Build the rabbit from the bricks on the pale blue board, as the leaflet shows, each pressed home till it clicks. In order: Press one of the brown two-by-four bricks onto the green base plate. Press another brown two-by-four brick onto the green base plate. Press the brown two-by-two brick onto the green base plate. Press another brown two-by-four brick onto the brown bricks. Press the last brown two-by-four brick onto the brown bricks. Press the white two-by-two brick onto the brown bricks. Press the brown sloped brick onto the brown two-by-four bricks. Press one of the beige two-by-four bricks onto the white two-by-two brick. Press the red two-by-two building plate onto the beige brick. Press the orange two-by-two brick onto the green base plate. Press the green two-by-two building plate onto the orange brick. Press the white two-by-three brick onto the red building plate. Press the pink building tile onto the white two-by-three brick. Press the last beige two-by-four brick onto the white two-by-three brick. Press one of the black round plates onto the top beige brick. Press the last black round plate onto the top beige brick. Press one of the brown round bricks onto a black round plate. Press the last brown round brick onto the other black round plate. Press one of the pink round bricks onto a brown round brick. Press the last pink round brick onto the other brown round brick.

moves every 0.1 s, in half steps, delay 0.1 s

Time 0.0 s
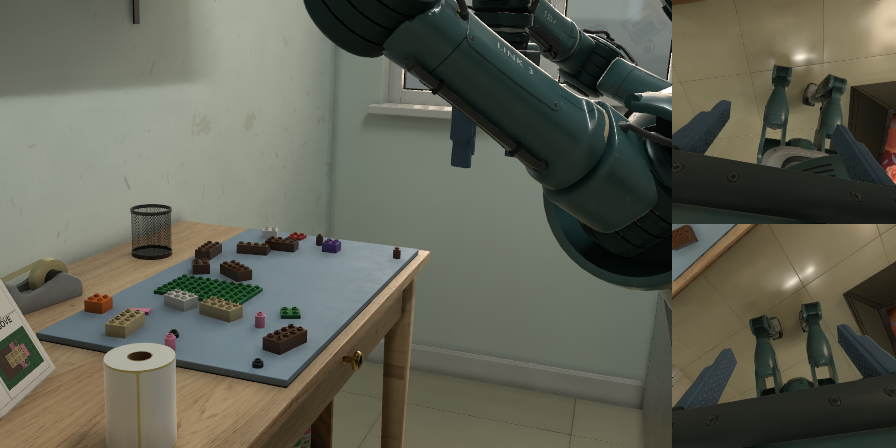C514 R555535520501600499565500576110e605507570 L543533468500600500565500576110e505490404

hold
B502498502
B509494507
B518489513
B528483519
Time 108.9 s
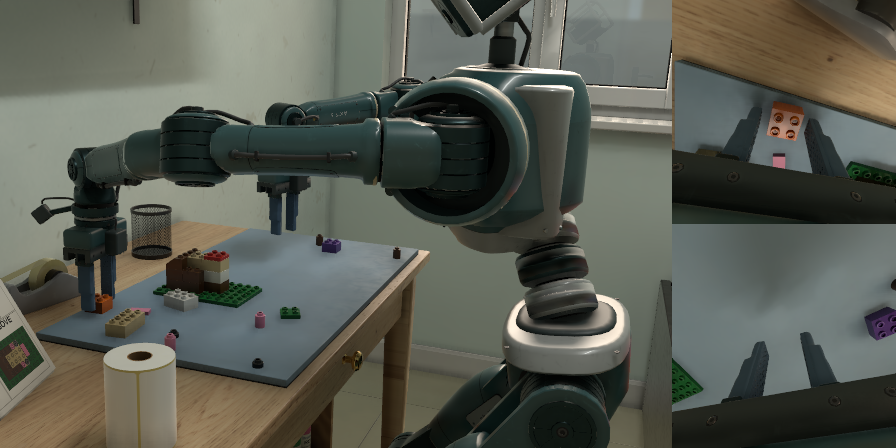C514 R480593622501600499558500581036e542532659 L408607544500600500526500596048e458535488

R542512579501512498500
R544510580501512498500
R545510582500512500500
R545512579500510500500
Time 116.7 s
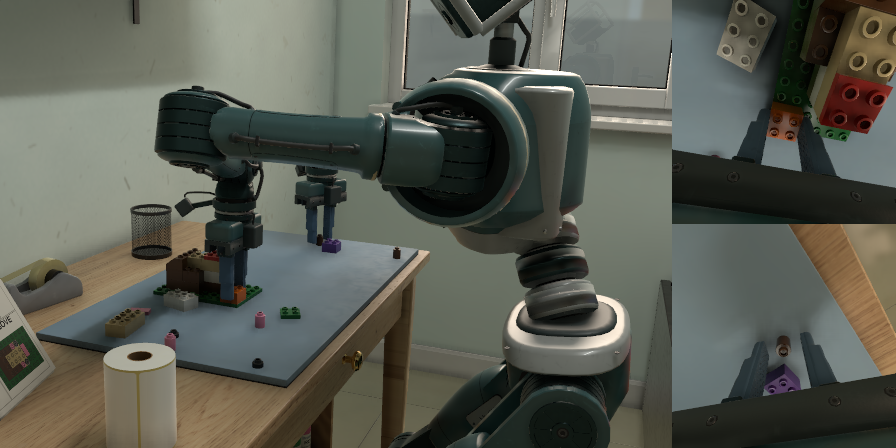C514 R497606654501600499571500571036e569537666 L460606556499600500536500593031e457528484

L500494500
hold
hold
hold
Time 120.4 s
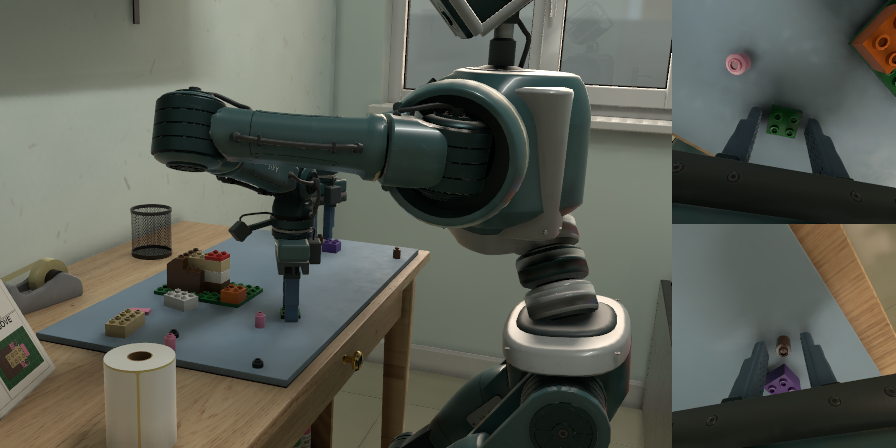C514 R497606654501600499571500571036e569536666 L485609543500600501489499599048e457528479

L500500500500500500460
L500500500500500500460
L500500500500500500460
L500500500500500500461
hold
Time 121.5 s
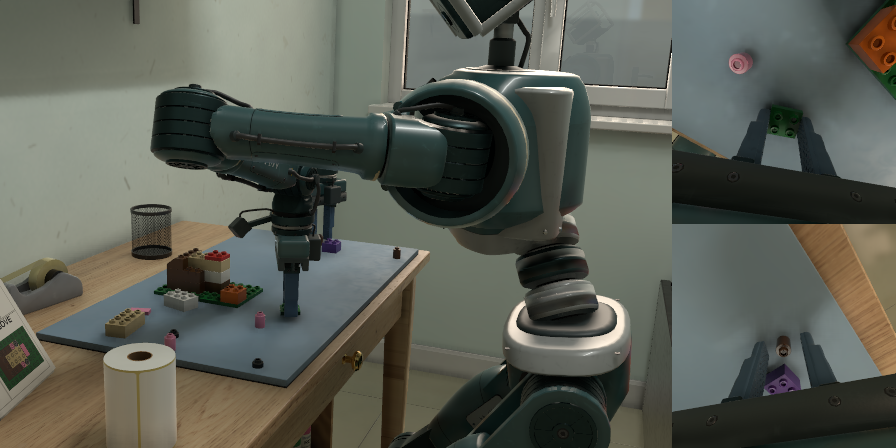C514 R497606654501600499571500571036e569536666 L484606543500600501489499599031e458527478

L476450514500514500500
L460468522500524500500
L448486527500532500500
L439496528500534500500
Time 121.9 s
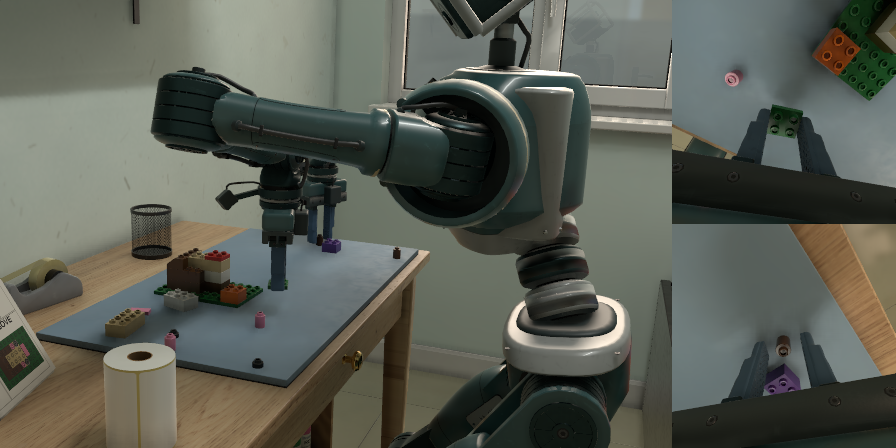C514 R497606654501600499571500571036e569536666 L478598547500600501502499600031e458522477

L438498530500534500500
L438498530499534502500
L442500528499532502500e500500523
L460510519500522500500
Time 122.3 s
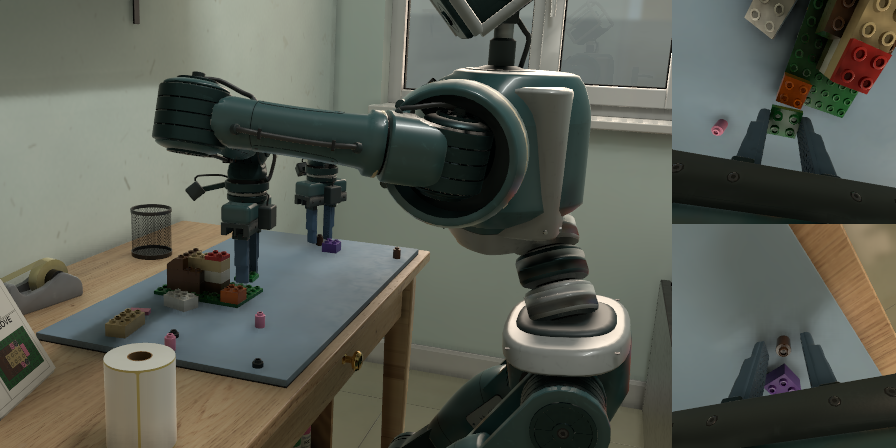C514 R497606654501600499571500571036e569536666 L466597553501600500524500597031e458524480

L478518508502512501500
L493516502
hold
hold
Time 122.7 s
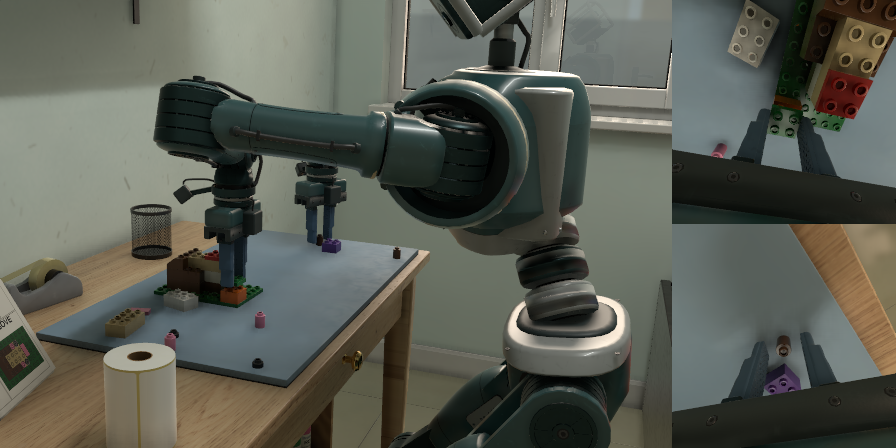C514 R497606654501600499571500571036e569536666 L460600555500600500535500594031e458525483

hold
L503504500
L504510501
L502510501500502500500
L499506502
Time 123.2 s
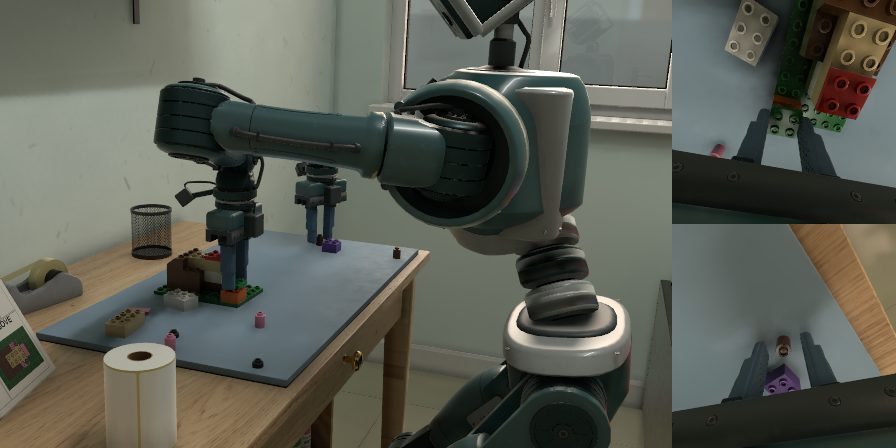C514 R497606654501600499571500571036e569536666 L461602556500600500535500594031e458526483

hold
L500504500
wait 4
L500504497
hold
hold
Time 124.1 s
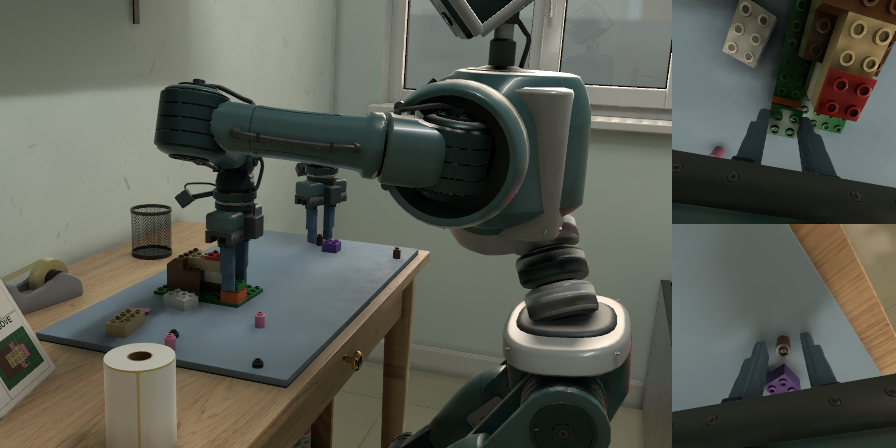C514 R497606654501600499571500571036e569536666 L461602556500600500536500593031e458526483

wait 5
L500506497
L500510497
L500514497
L500518497
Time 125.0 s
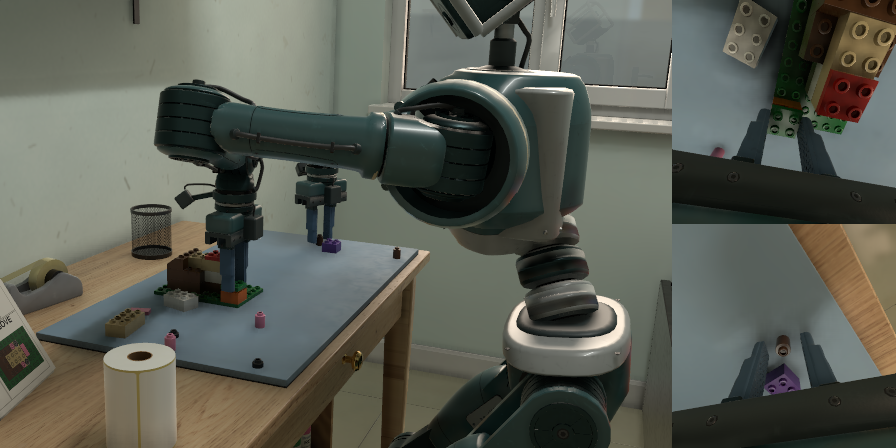C514 R497605654501600499571500571036e569536666 L461602556500600501536499593031e458526483

L500522497
L500520497
L501522496
hold
hold
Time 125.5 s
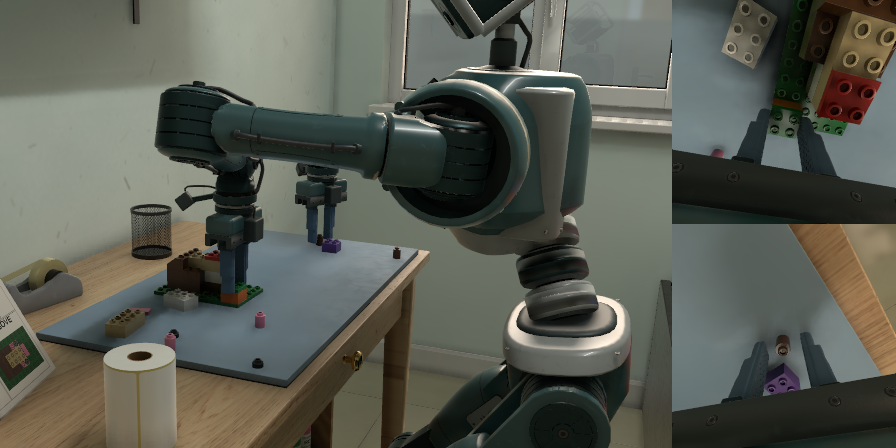C514 R497606654501600499571500571036e569536666 L461603556500600501536499593031e458527483

L500516497
L500508497
L500504497
L500500497
L500498497
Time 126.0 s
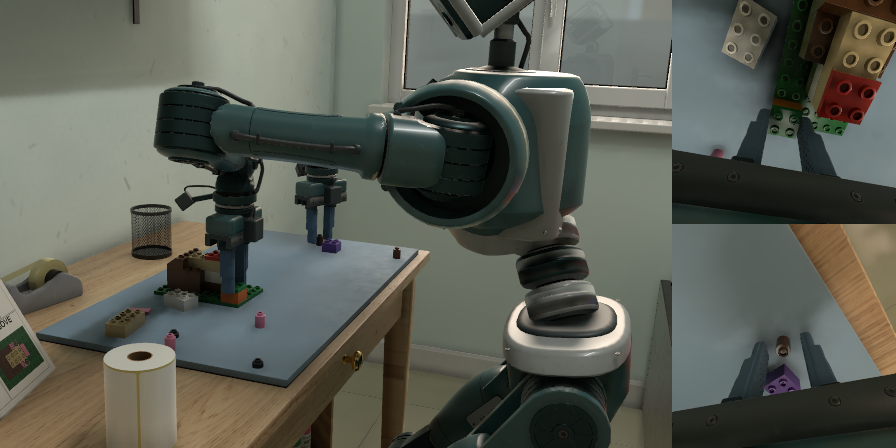C514 R497606654501600499571500571036e569536666 L461603556500600501536499593031e458527483

L498496499
hold
hold
hold
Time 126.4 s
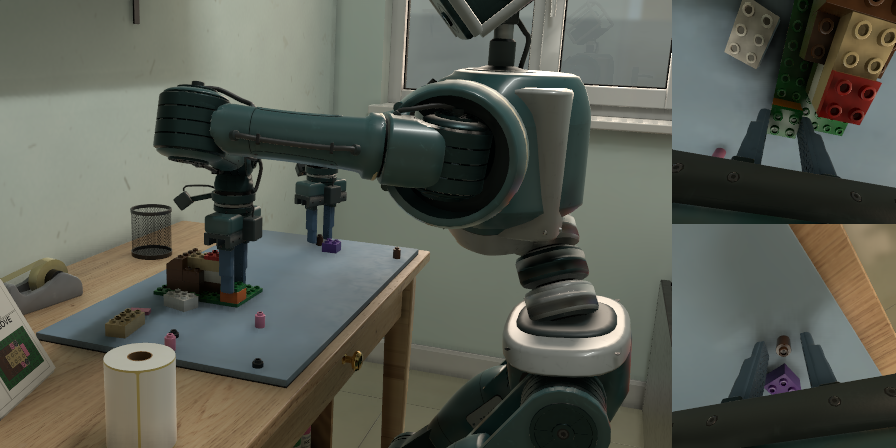C514 R497605654501600499571500571036e569536666 L461603555500600500536500593031e458527483

L500500500
L500502500500500500514
L500502500500500500510
L500502500
hold
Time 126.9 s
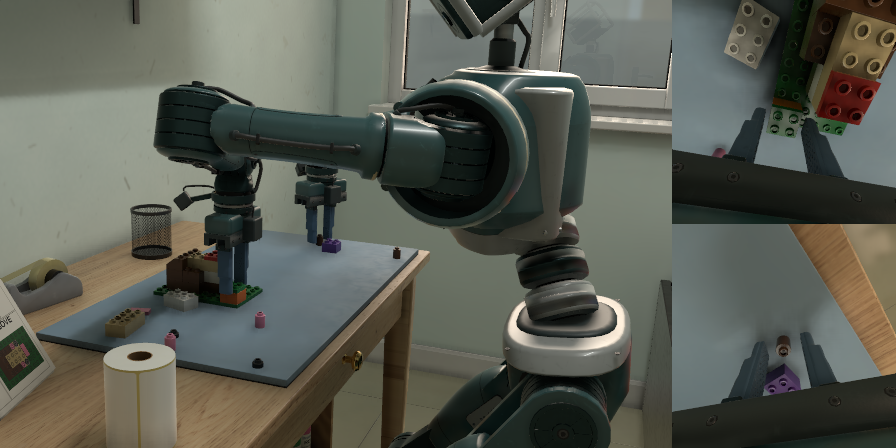C514 R497606654501600499571500571036e569536666 L461603555500600500536500593041e458527483

hold
hold
L500484500
L495468493
L477470474500508500500
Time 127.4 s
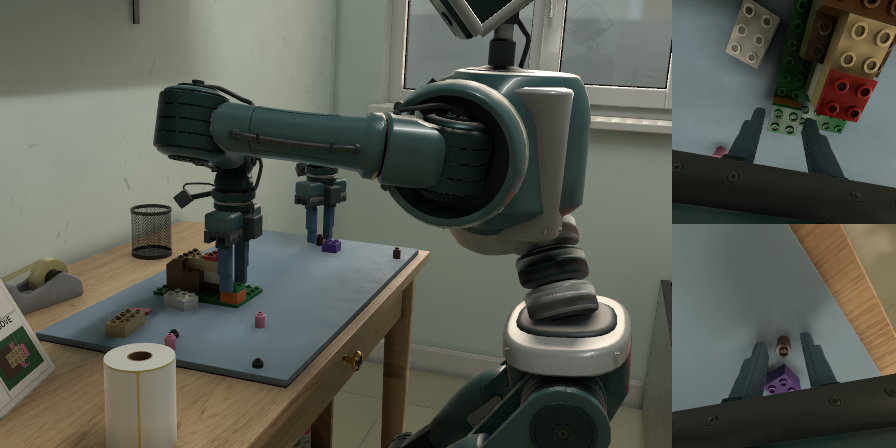C514 R497606654501600499571500571036e569536666 L461602555500600500536500593041e458526483

L457484458500518500500
L440496463500524500500
L435502479500526500500
L433506501497526500500
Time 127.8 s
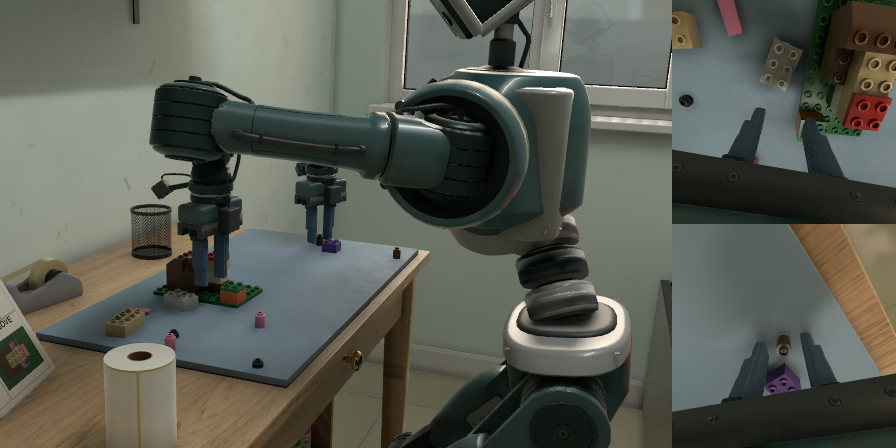C514 R497605654501600499571500571036e569536666 L451597548500600500548499588041e458525475

L434510516497524500500e498506529
L456520517500516500500
L481526508
L494520501
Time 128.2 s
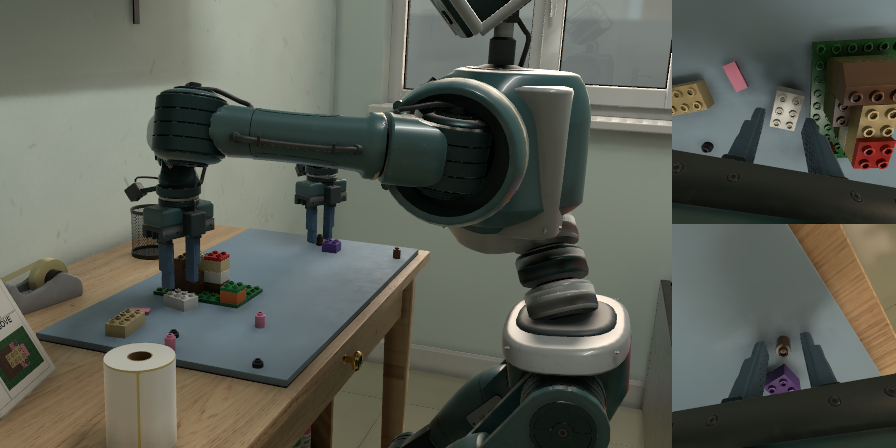C514 R497606654501600499571500571036e569535666 L440601550501600500560500580041e458527479

hold
hold
hold
L500502503
L498506506
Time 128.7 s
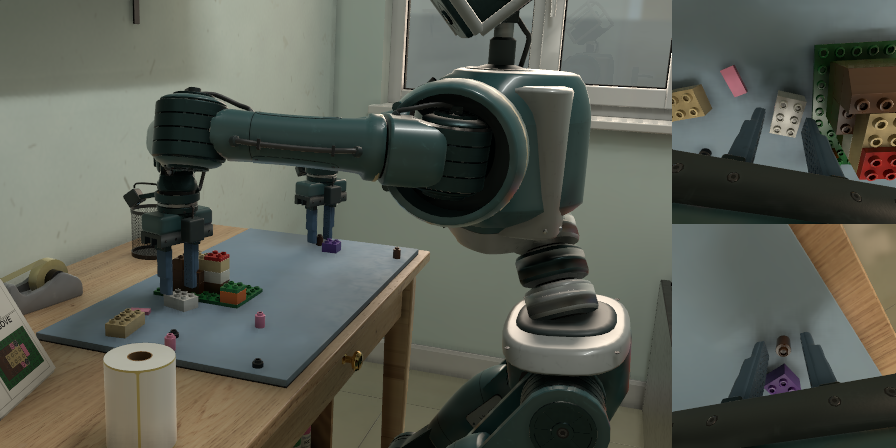C514 R497606654501600499571500571036e569536666 L439602551501600500560500580041e457528479

L497510508
L497512508
L499514504
L499516502
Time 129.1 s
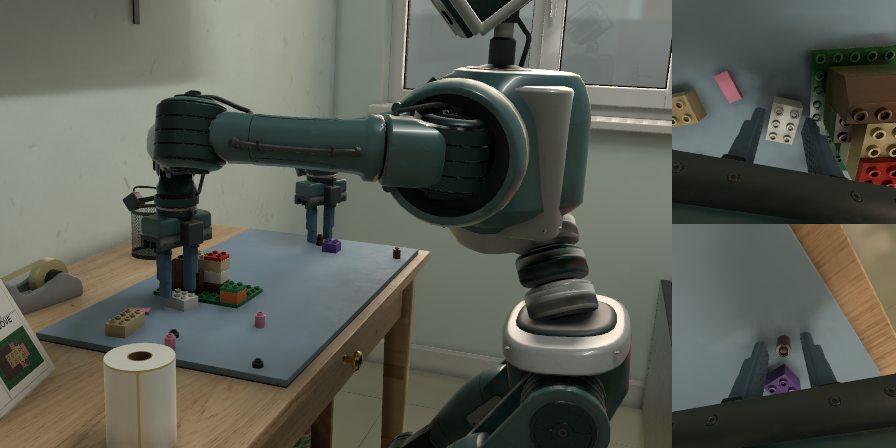C514 R497606654501600499571500571036e569535666 L439604552501600500560500580041e457530481

L500512500
L500508500500500503500
hold
hold
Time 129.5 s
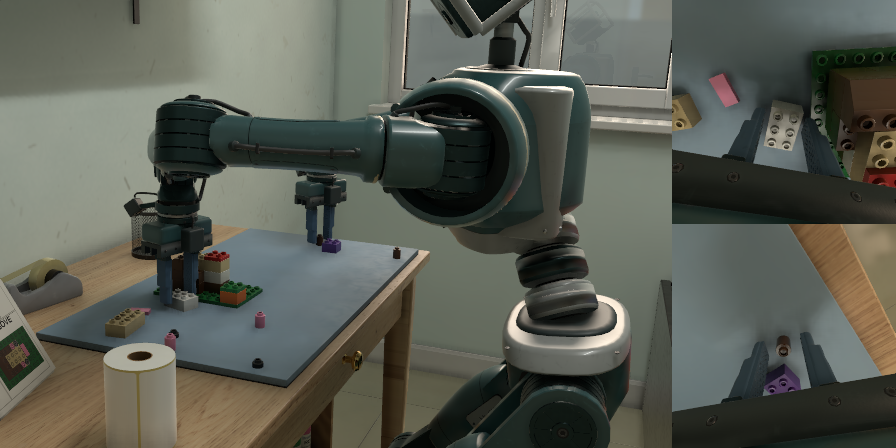C514 R497606654501600499571500571036e569535666 L439607552500600500560500580041e457531482

hold
L500500500501500498460
hold
hold
hold
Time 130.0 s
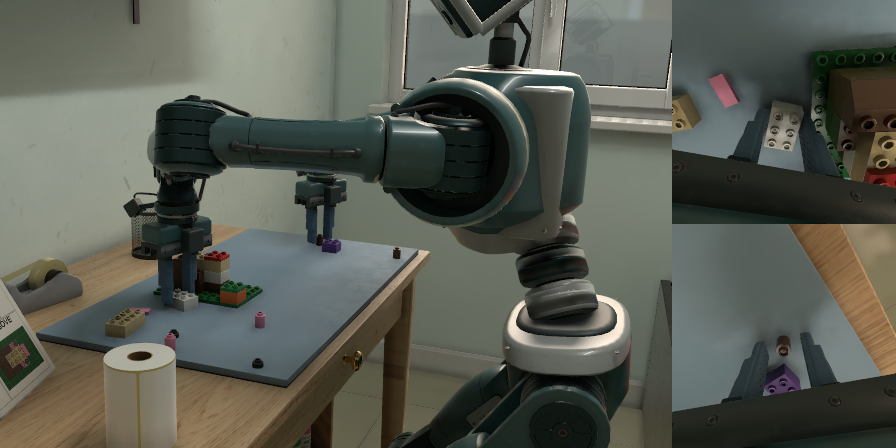C514 R497606654501600499571500571036e569535666 L438607552500600500560500580035e457531481

hold
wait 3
L501482498
L501460498
L500438500
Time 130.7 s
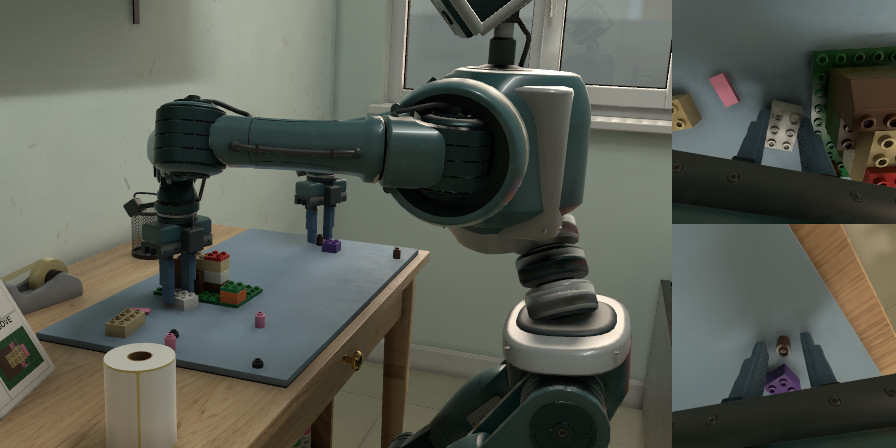C514 R497606654501600499571500571036e569536666 L439606552500600500560500580031e457530481

L502428501
L507426511500496500500
L517434521497492500500
L530456534498484499500
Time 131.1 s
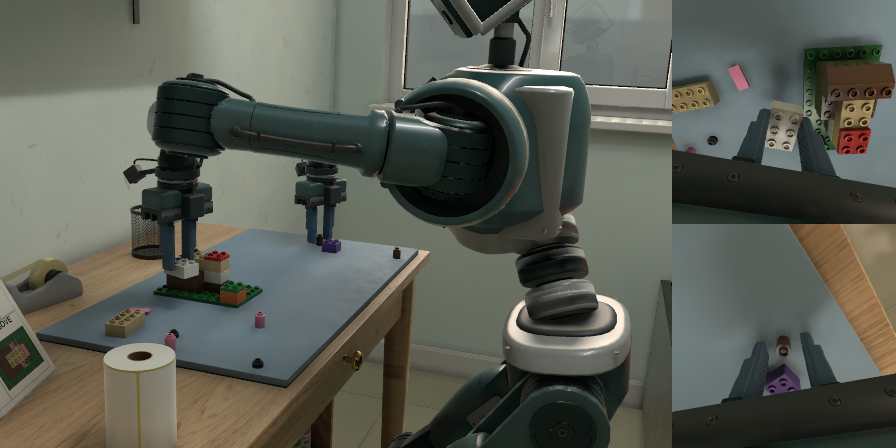C514 R497606654501600499571500571036e569535666 L439591553500600501559500581031e458524480

L541478545500474500500e505478539
L549490554500470500500
L552496554500472500500
L537506540500480500500
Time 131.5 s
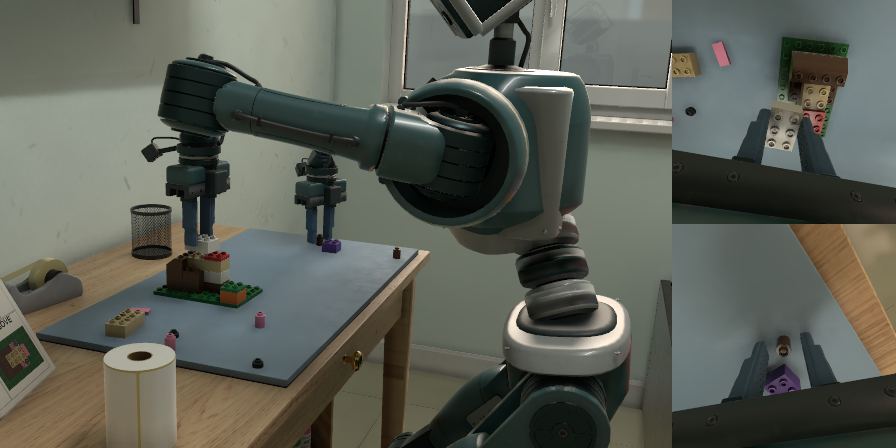C514 R497606654501600499571500571036e569536666 L446585560500600500547501588031e459519488

L519516520502490501500
hold
L502506501501498498500
hold
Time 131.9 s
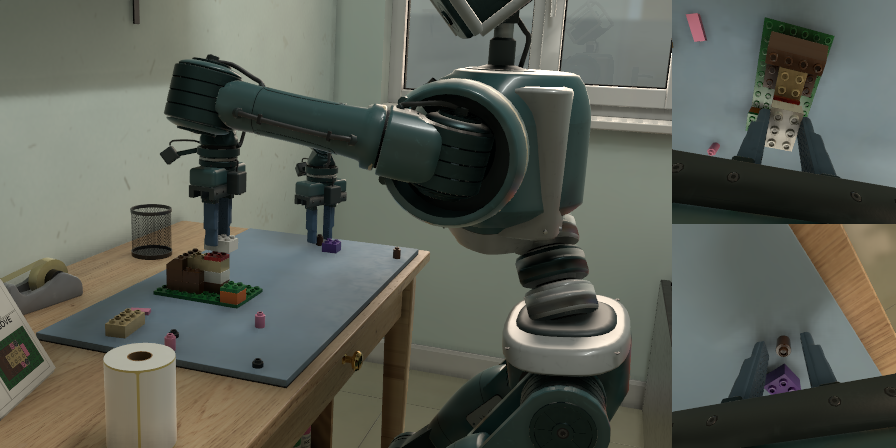C514 R497606654501600499571500571036e569536666 L453586567499600500536500593031e459519493

L500500500500500500500
L500500500
L500508500
L500514500500502500500
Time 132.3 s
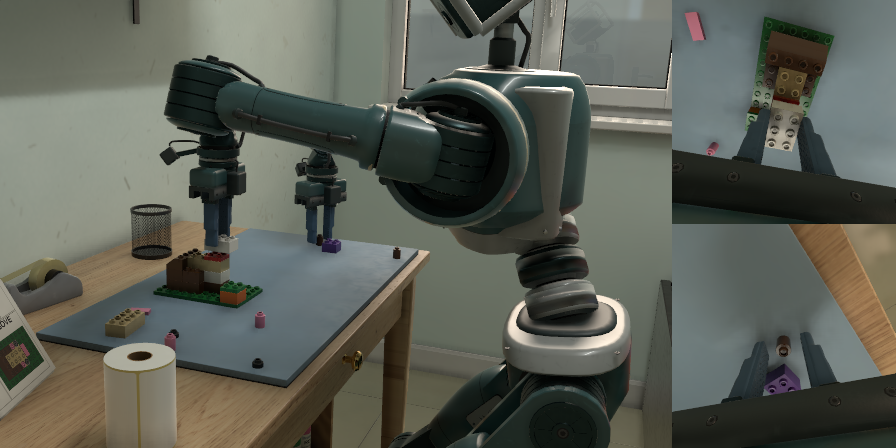C514 R497606654501600499571500571036e569536666 L453587567500600500535500593031e459519493

L500512500
L500506500
L500508500
hold
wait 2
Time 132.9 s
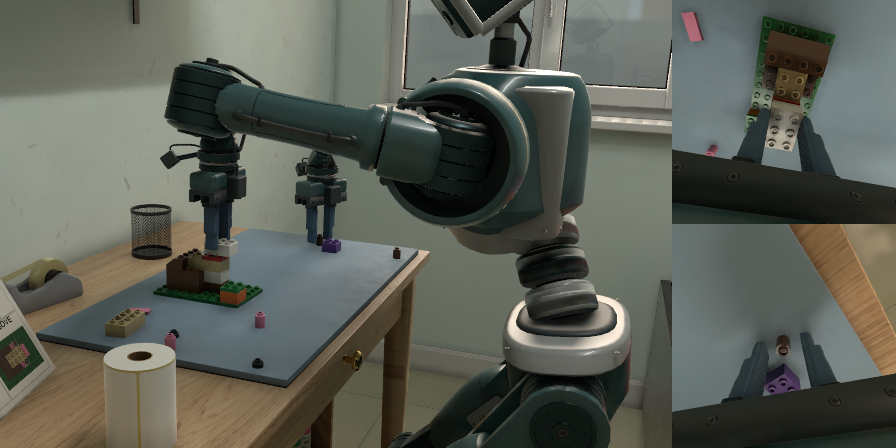C514 R497605654501600499571500571036e569536666 L453588567499600500536500593031e459520493

L498508499
hold
L500508497
hold
hold
L498508496
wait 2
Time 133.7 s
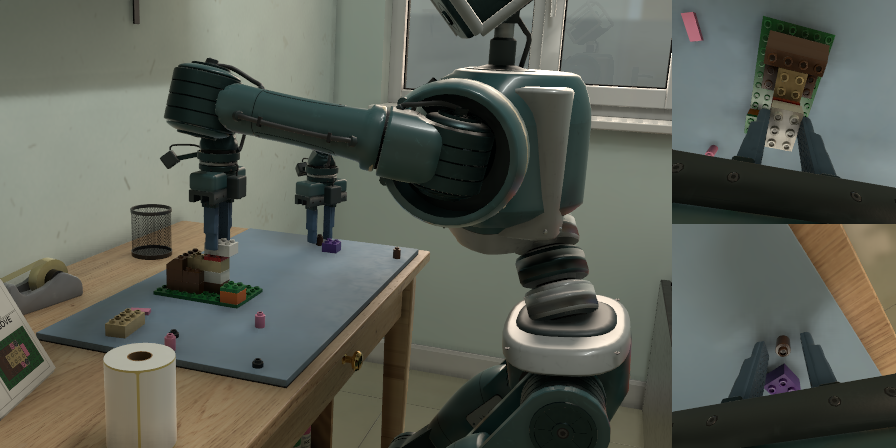C514 R497606654501600499571500571036e569536666 L453588567500600500536500593031e459520493

L498504496
hold
hold
hold
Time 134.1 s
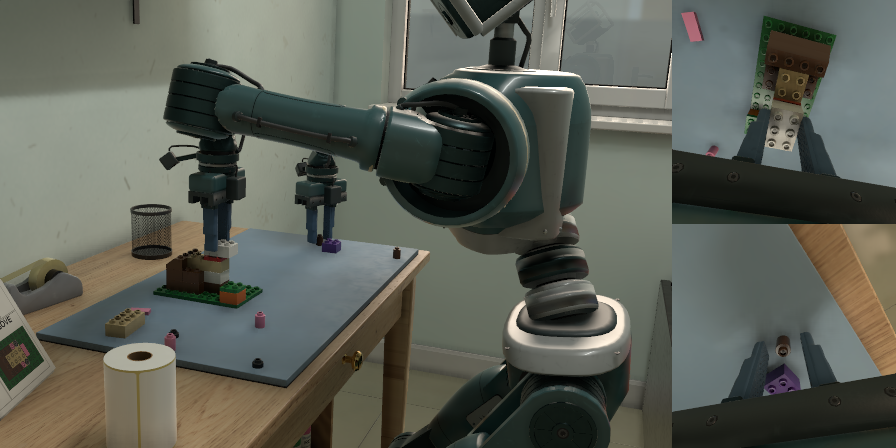C514 R497606654501600499571500571036e569536666 L452588567500600501536500593031e459521492

L498508499
L498514499
L498518499
L500520497
L500520497
L500524497
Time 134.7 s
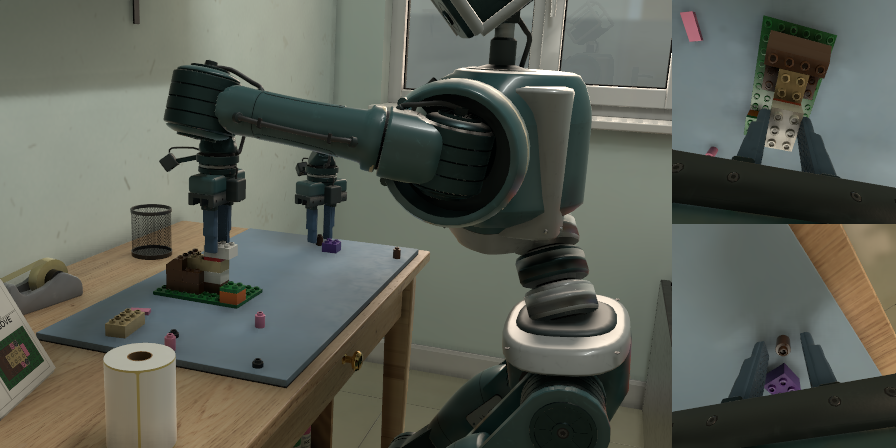C514 R497605654501600499571500571036e569536666 L452589567499600501536500593031e459521492

hold
L500524497
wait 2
L500516497
L500512497
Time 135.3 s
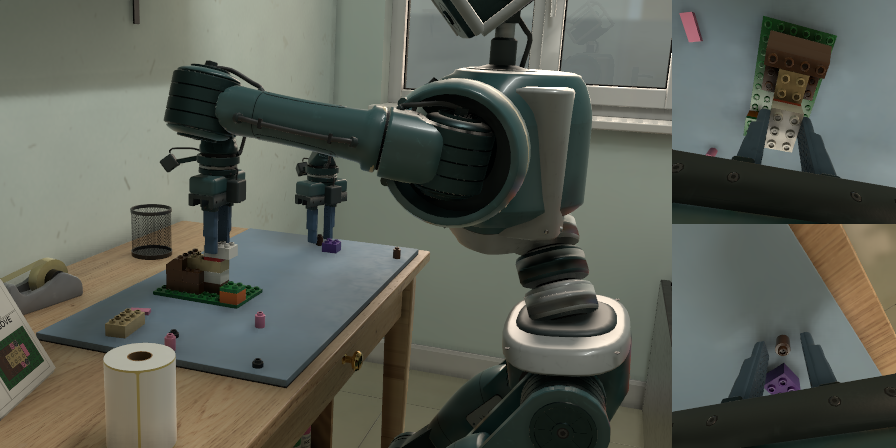C514 R497605654501600499571500571036e569536666 L452590567499600501536500593031e459521492

L500506497
L498502499
L498500499
L500498500
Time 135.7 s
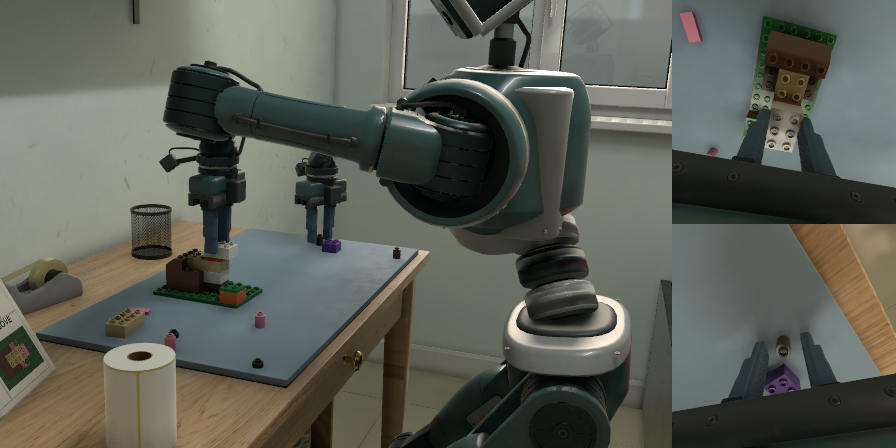C514 R497606654501600499571500571036e569536666 L452589567499600501536500593031e459521492

L501498498
hold
L500498500
hold
hold
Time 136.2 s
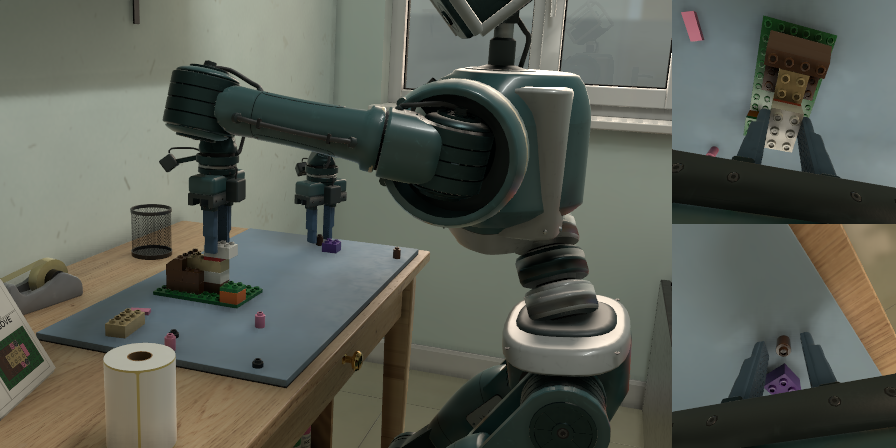C514 R497605654501600499571500571036e569536666 L452589566500600500536500593031e459521492

hold
L500498500
hold
hold
L500498500
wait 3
L500502500
L500504500500500500514
L500504500
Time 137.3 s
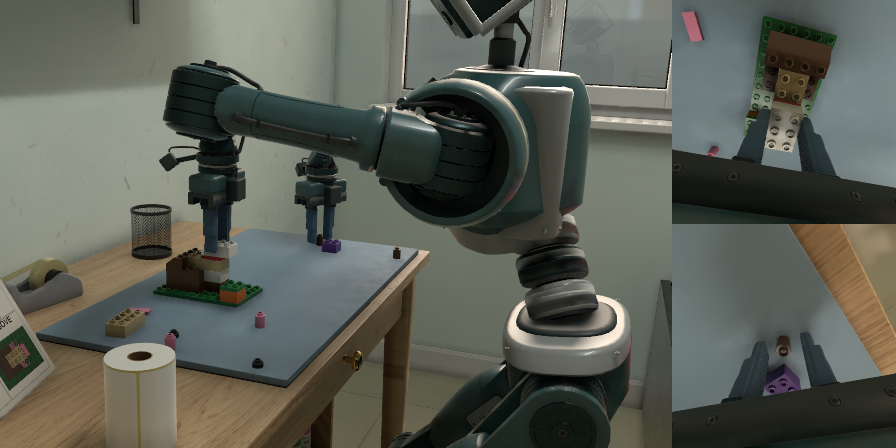C514 R497606654501600499571500571036e569536666 L452589566500600500536500593031e459521492

hold
hold
hold
hold
L497482498500498500503
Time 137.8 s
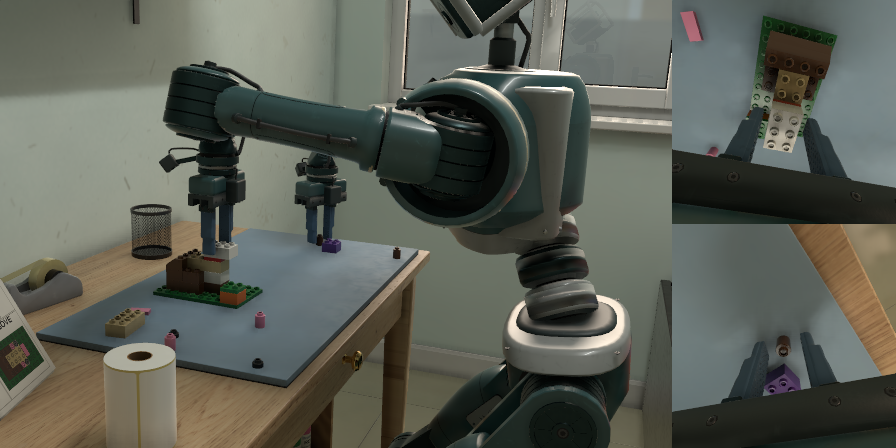C514 R497606654501600499571500571036e569536666 L452590566500600500536500593045e459521492

L492466494500494500500
L486472489500482500500
L484490482500470500500
L480500477500466500500
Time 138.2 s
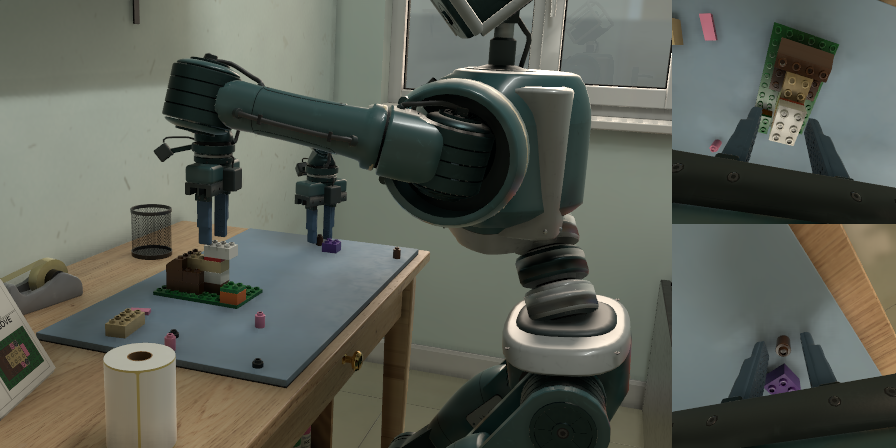C514 R497606654501600499571500571036e569536666 L450585565500600500527500596048e459519491

L477500474500464500500
L477502474500464500500
L477502474500464500500e501492480
L479502475500464500500
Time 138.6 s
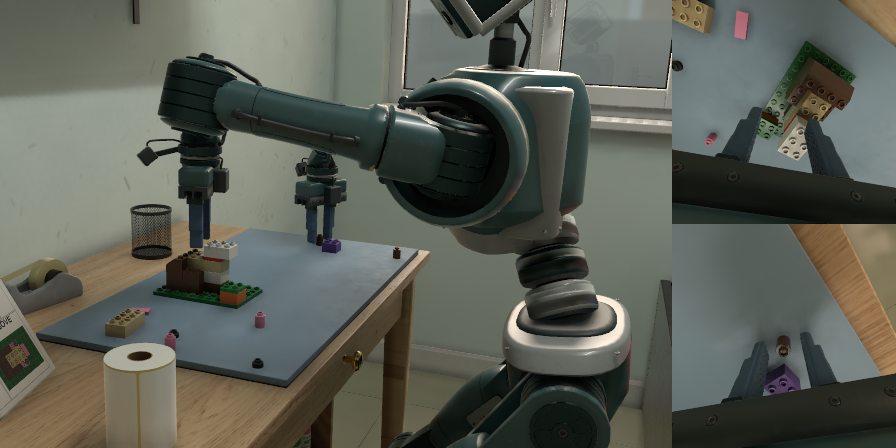C514 R497606654501600499571500571036e569536666 L446585560500600500504500600048e459519486

L477500474500464500500
L479502475500464500500
L477504477500464500500
L477506477500466500500
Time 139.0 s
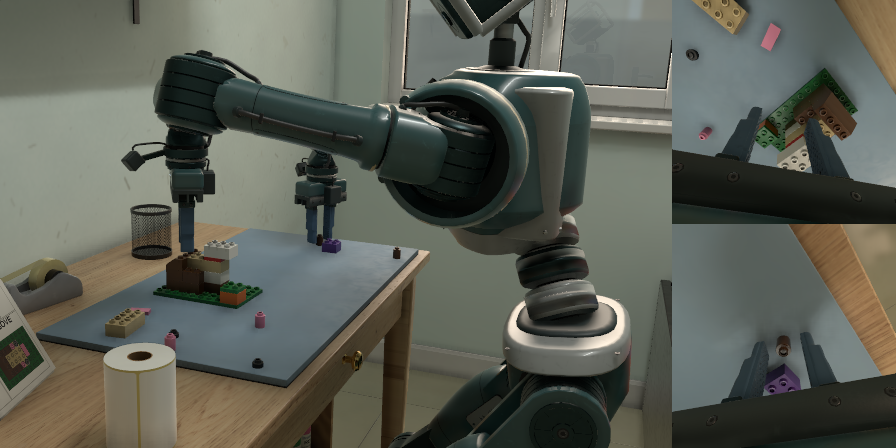C514 R497606654501600499571500571036e569536666 L441585553500600500474500597048e459518482

L479508478500466500500
L482510481500464500500
L484512485500464500500
L483512486500464500500
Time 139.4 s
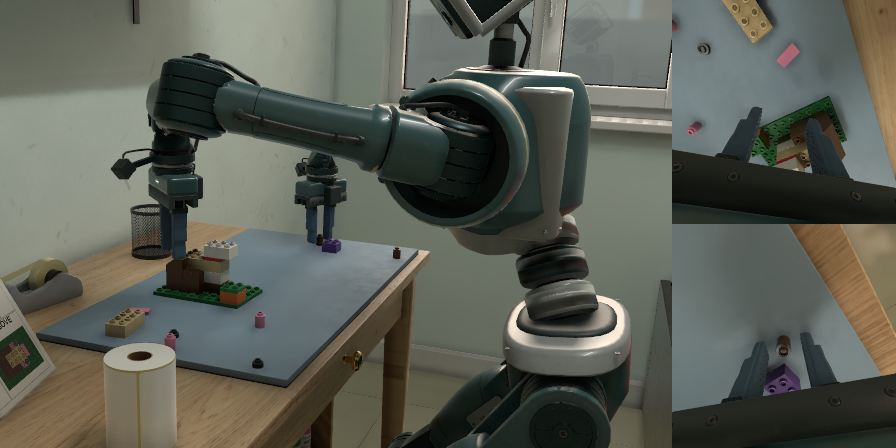C514 R497606654501600499571500571036e569536666 L437587549500600500449500586048e459518479

L483514486500464500500
L484516488499464502500
L484516488499466502500
L485518490500466500500
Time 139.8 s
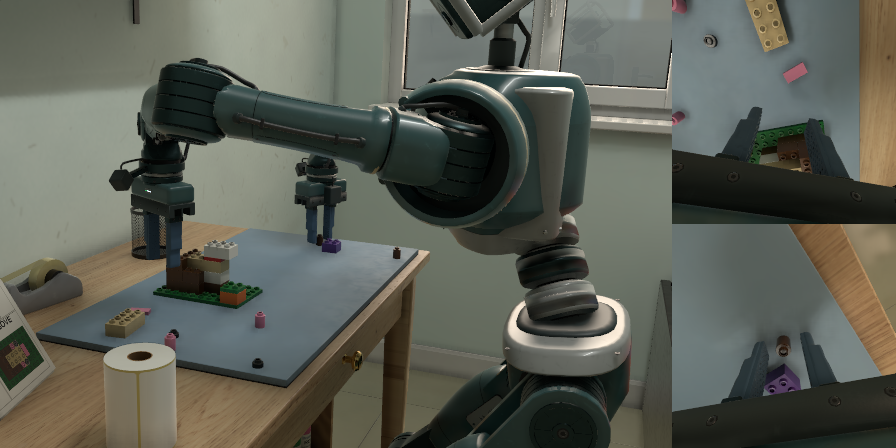C514 R497606654501600499571500571036e569536666 L434590546500600500430500572048e459520477

L485520490500464500500e500502497
L486520492500464500500
L486518492500464500500
L486518492502464501500
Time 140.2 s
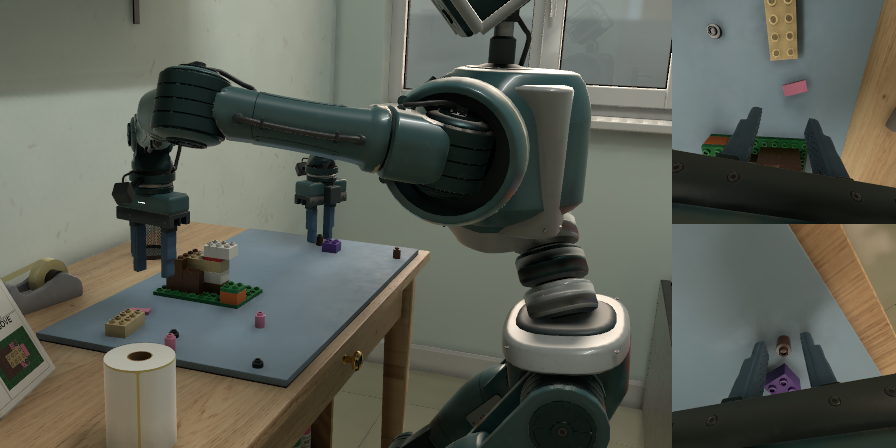C514 R497606654501600499571500571036e569535666 L431594543500600500412500548048e458521477

L485518490502466501500
L486518489500466500500
L486520489500464500500
L487522490500464500500
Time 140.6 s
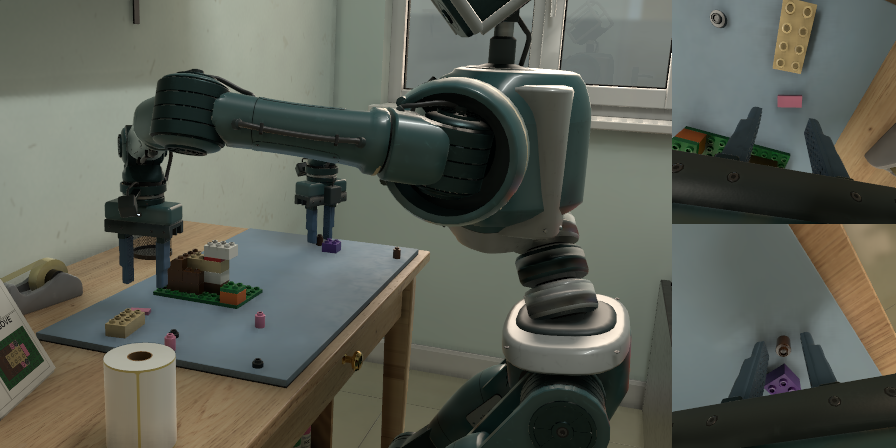C514 R497606654501600499571500571036e569535666 L428598541499600500404500527048e458523476

L489526491500468500500
L494534495500482500500
L497538498
L500526500
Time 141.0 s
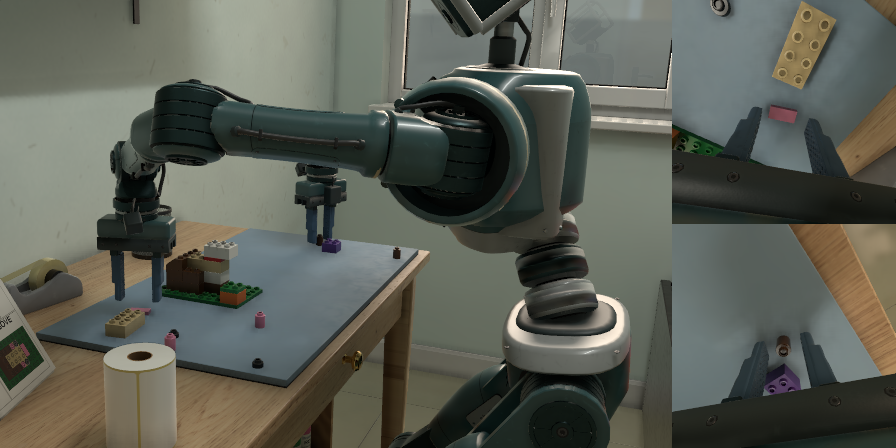C514 R497606654501600499571500571036e569535666 L426604540500600500400500505048e458526477

hold
L500502500
hold
L500500500
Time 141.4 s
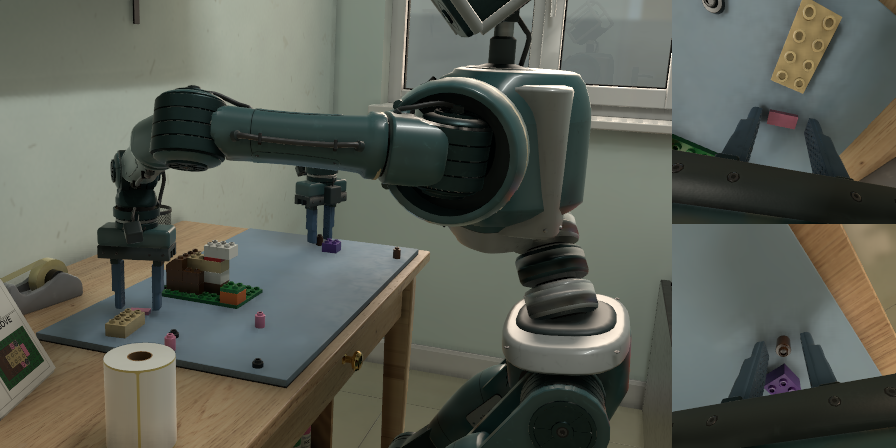C514 R497606654501600499571500571036e569535666 L426607540500600500400500505048e458528477

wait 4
L502500501
L503504502500498500500
L503508502
L502510501
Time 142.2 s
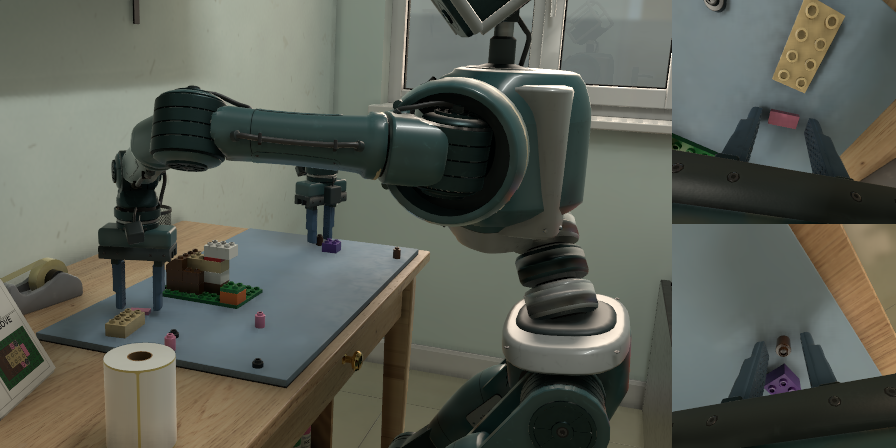C514 R497606654501600499571500571036e569535666 L426607540500600500400500505048e458528477

L500508500
L500506500
L500504500
hold
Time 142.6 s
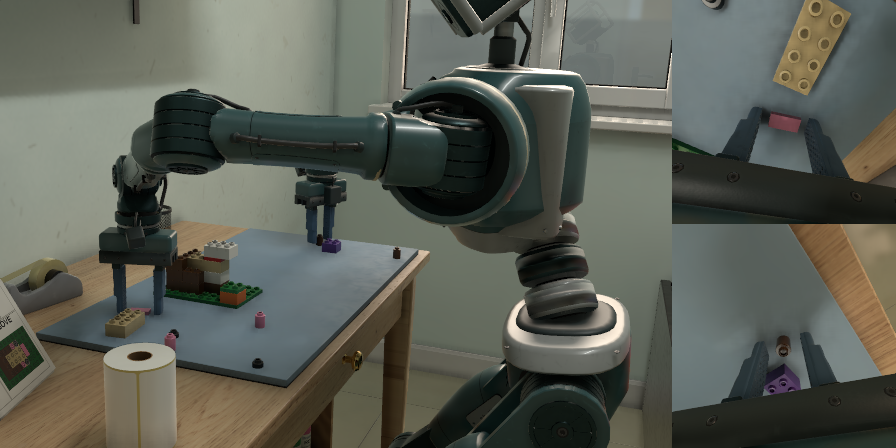C514 R497606654501600499571500571036e569535666 L427609540500600500400500504048e457529477

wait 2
L500500500500500500460
L500500500500500500460
L500500500500500500460
L500500500500500500462
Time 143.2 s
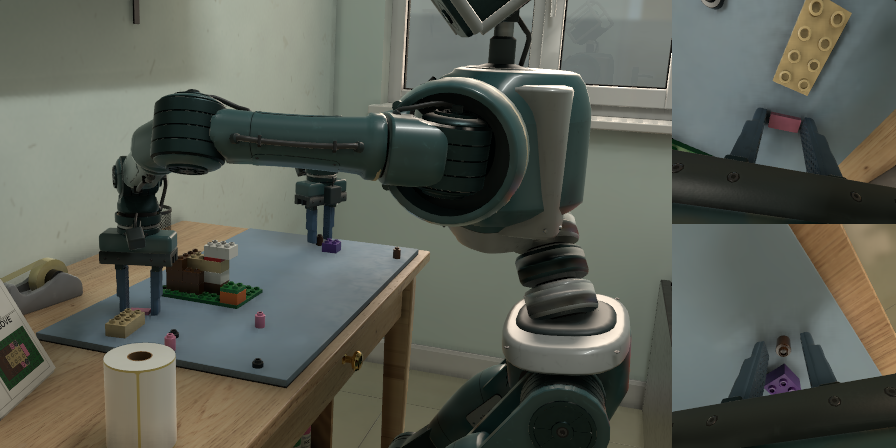C514 R497606654501600499571500571036e569535666 L427609540500600500400500504038e457529478

hold
hold
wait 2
L500478500
L500456500
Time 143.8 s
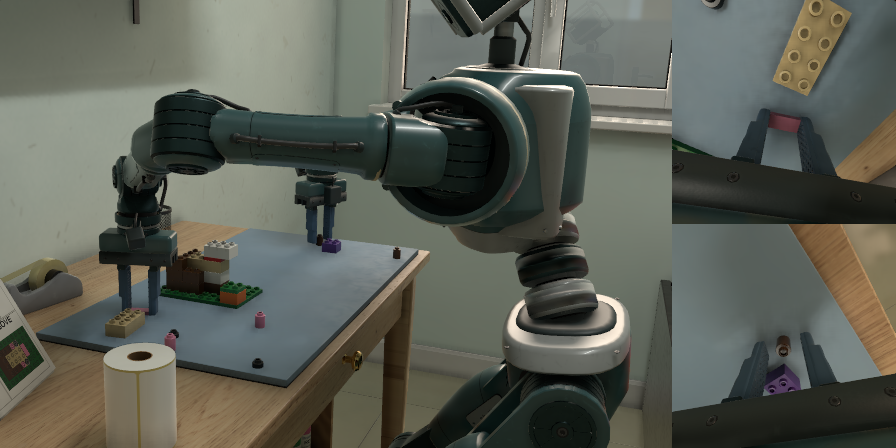C514 R497606654501600499571500571036e569535666 L427609540500600500400500504031e457529478

L502432501e505460494
L503422502500502500500
L508428506500508500500
L515448510500516500500
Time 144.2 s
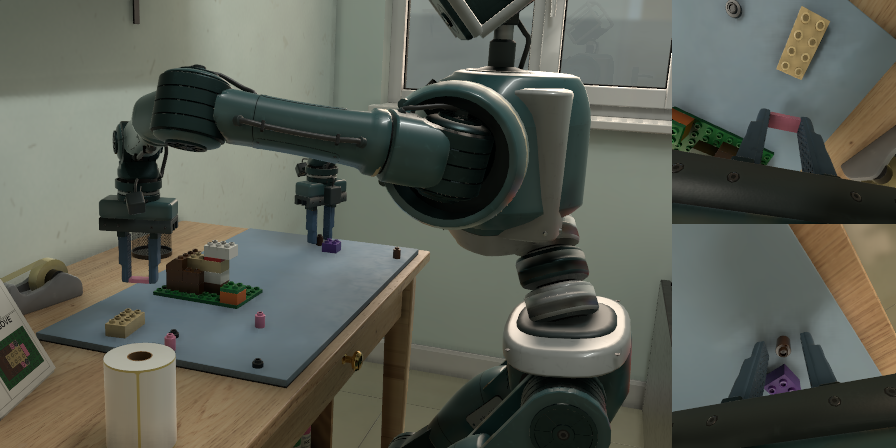C514 R497606654501600499571500571036e569536666 L427594541499600500400499506031e458522476

L515468510500524500500
L513480510498532499500
L514486508498534499500
L514488511500534500500
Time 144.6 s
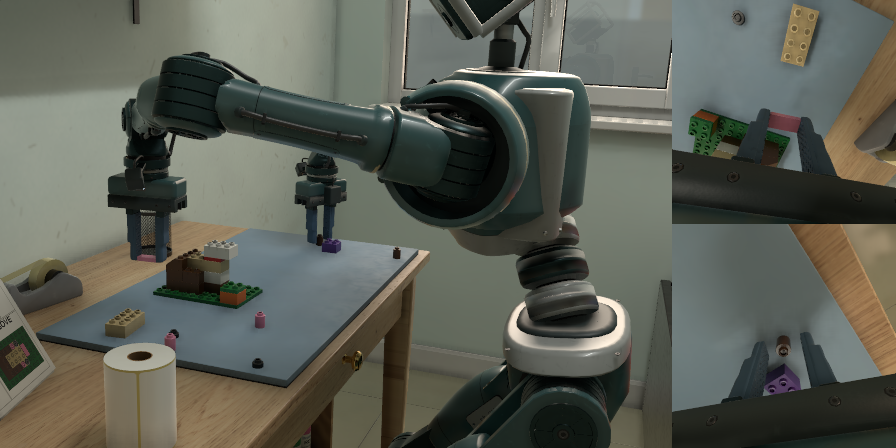C514 R497606654501600499571500571036e569536666 L430588542499600500402499522031e459518476

L514490511500534500500
L516492512500534500500
L519492512500534500500
L519490512501534498500
